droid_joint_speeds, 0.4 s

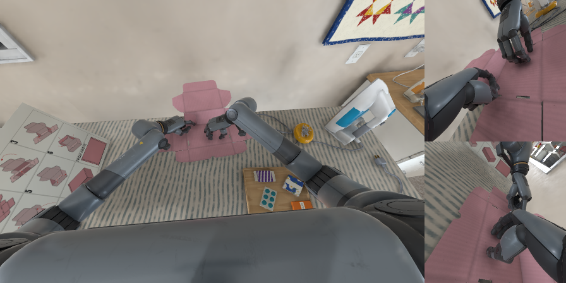R joints 22 28 -36 97 59 -68 -42, 515 -55 924, 1 0 -100, 17 99 0, 29, tips 16 25 123, 26 70 125, 6 70 125, -15 70 121. L joints 12 37 -39 102 40 -36 -4, 556 100 920, 18 -17 -97, -70 67 -25, 0, tips 35 -77 94, 30 -111 120, 6 -40 64, -13 -38 59. Torso joints 814. Base. Head -5 59. Camera 113 -5 1553, 51 -4 -86, -8 -100 0

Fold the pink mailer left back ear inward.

[0.00, 0.00, 0.00, 0.00, 0.00, 0.00, 0.00, 0.68, 0.003, -0.002, 0.002, 0.000, 0.000, 0.000, 0.000, 0.000, 0.000, 0.000, 0.000, 0.000, -0.04, 0.34, 0.00, 0.20, 0.41, 0.06, -0.23, 1.00, 0.000, 0.000, 0.000, 0.000, 0.000, 0.000, 0.000, 0.000, 0.000, 0.000, 0.000, 0.000, 0.000, 0.000, 0.000, 0.000, 0.00, 0.00]
